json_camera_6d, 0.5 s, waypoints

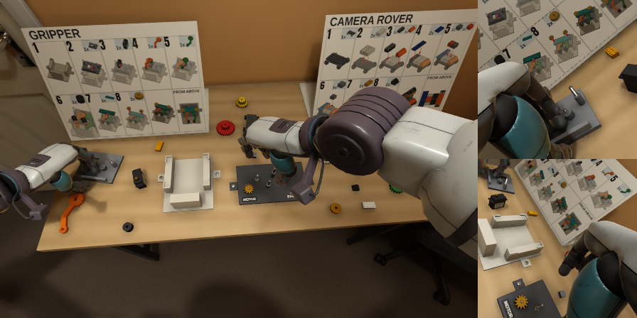R 54 14 509, -1 49 87, -68 -64 36, 45, tips 20 13 151, 21 103 152, 8 54 93. L -409 43 629, 1 35 94, -14 93 -34, 24, tips 22 -34 153, 30 -78 155, 6 -78 155. Base. Camera 601, 0 -49 -87
{"right": {"position": [0.054, 0.014, 0.509], "rotation": [-0.733, 0.589, -0.340, -0.681, -0.639, 0.359], "gripper": 0.045, "thumb": [0.020, 0.013, 0.151], "index": [0.021, 0.103, 0.152], "middle": [0.008, 0.054, 0.093]}, "left": {"position": [-0.409, 0.043, 0.629], "rotation": [0.991, 0.122, -0.061, -0.136, 0.929, -0.344], "gripper": 0.024, "thumb": [0.022, -0.034, 0.153], "index": [0.030, -0.078, 0.155], "middle": [0.006, -0.078, 0.155]}, "base": [0.000, 0.000, 0.000]}

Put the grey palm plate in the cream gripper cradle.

{"right": {"position": [0.055, 0.014, 0.510], "rotation": [-0.733, 0.589, -0.340, -0.680, -0.639, 0.359], "gripper": 0.044, "thumb": [0.020, 0.013, 0.151], "index": [0.021, 0.103, 0.152], "middle": [0.008, 0.054, 0.093]}, "left": {"position": [-0.409, 0.045, 0.631], "rotation": [0.991, 0.122, -0.061, -0.135, 0.930, -0.343], "gripper": 0.008, "thumb": [0.021, -0.041, 0.153], "index": [0.030, -0.068, 0.155], "middle": [0.006, -0.068, 0.155]}, "base": [0.000, 0.000, 0.000]}
